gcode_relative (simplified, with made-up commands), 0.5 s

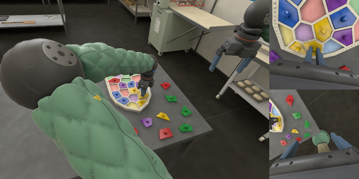R 638 69 307, 0 0 -100, 0 -100 0, 110. L 747 370 34, -1 0 -100, 90 -45 0, 13. Base. Camera 177 482 615, 72 -7 -69, -3 -100 8

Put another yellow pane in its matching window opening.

T2 G91 G1 X-0.2 Y0.3 Z-5.5 A0.0 B0.0 C0.0 S8.0
